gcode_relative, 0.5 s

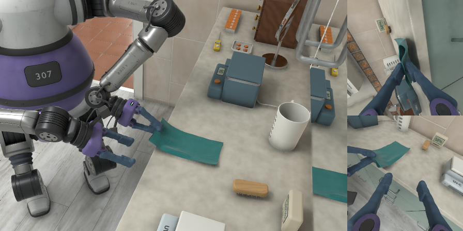R 620 127 931, 30 79 -53, 94 -35 0, 60. L 534 261 889, 67 67 -32, -23 -22 -95, 2. Camera 1182 -81 1599, -64 39 -66, 47 88 7

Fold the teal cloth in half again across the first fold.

T1 G91 G1 X0.0 Y-0.1 Z0.0
T2 G91 G1 X-1.8 Y-1.6 Z41.5 A-20.8 B19.6 C-3.6 S0.0
